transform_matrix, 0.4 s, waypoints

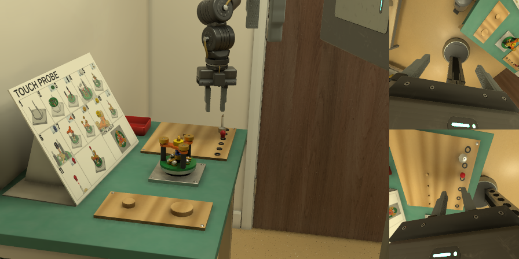R 283 -531 103, 0 0 -100, -100 1 0, 33. L 366 127 452, 0 0 -100, 0 -100 0, 110. Camera 638 967 592, -18 -92 -34, -98 18 3
right matrix: -0.009 -1.000 0.001 0.283 -1.000 0.009 0.002 -0.531 -0.002 -0.001 -1.000 0.103; gripper: 0.033
left matrix: 1.000 0.001 -0.001 0.366 0.001 -1.000 -0.001 0.127 -0.001 0.001 -1.000 0.452; gripper: 0.110

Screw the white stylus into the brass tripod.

right matrix: 0.242 -0.970 0.001 0.244 -0.970 -0.242 0.004 -0.592 -0.003 -0.002 -1.000 0.092
left matrix: 1.000 0.001 0.000 0.366 0.001 -1.000 0.000 0.128 0.000 0.000 -1.000 0.452
